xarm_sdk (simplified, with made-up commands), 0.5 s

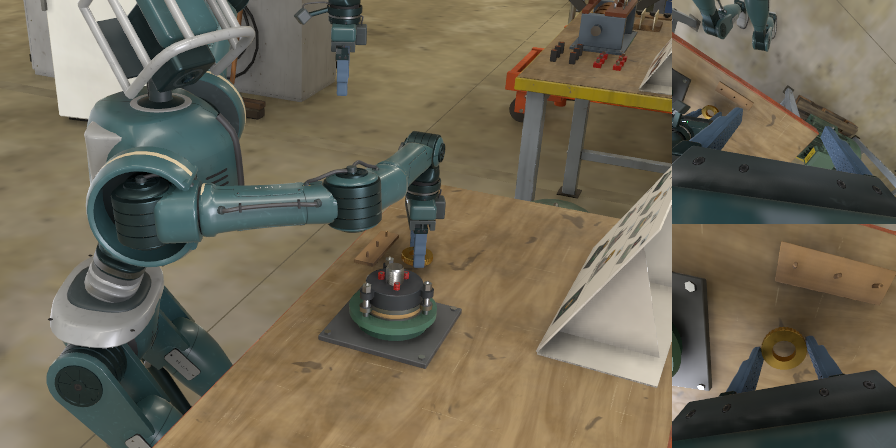R 481 81 38, 0 0 -100, -5 100 0, 59. L 326 328 295, 0 0 -100, 0 100 0, 110. Base. Camera 371 -1418 822, -3 90 -44, 100 4 2
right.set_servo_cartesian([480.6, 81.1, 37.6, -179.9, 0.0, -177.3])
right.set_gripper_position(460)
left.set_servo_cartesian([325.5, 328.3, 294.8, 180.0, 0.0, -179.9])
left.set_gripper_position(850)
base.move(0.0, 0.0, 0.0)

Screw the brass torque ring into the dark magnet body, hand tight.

right.set_servo_cartesian([472.4, 48.2, 74.8, -180.1, -0.1, -164.7])
right.set_gripper_position(384)
left.set_servo_cartesian([325.5, 328.1, 294.5, 180.0, 0.0, -179.9])
